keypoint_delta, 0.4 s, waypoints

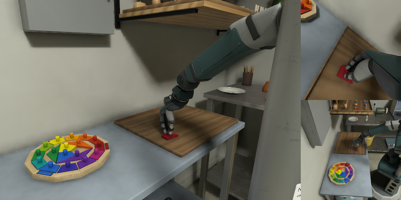R 76 335 713, 7 99 -12, -47 14 87, 5, tips 15 35 125, 24 58 126, 6 53 125. Base. Camera 367, 0 28 96, 100 -1 0

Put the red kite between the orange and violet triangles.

R500479500497501504502500495t501506499i499497499m500501499 B500500500
